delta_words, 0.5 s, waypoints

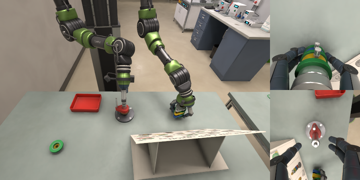R -35 478 433, 0 100 0, -4 0 100, 73, tips 0 -46 146, 12 45 146, -12 44 147. L 280 604 436, 0 100 0, 74 0 -68, 49, tips 0 33 145, 12 -33 146, -12 -34 146. Base. Camera 1482, 3 70 71, 100 -4 0

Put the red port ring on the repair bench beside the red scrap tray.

R left 2 down 76 near 2 tipaway 0 open 1t500500500i500500500m500500500 L up 1 close 15t500484496i500512498m500514497 B500500500
